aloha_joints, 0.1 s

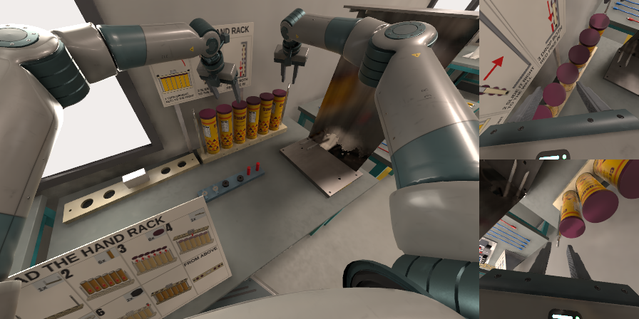R joints 108 28 -112 50 -96 73 -120, 890 -423 313, 42 -32 -85, 61 79 0, 40. L joints 107 6 -100 69 -88 62 33, 786 -104 304, 43 -27 -86, -54 -84 -1, 89. Torso joints 699. Base. Camera 136 -19 624, 66 -14 -74, -21 -98 0
[1.862, 0.101, -1.750, 1.212, -1.536, 1.082, 0.579, 0.69, 1.887, 0.494, -1.960, 0.868, -1.684, 1.271, -2.092, 0.31, 0.699, 0.000, 0.000, 0.000]

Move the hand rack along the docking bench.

[1.889, 0.299, -1.741, 1.427, -1.519, 1.084, 0.526, 0.69, 1.886, 0.494, -1.960, 0.866, -1.684, 1.270, -2.094, 0.31, 0.699, 0.000, 0.000, -0.001]
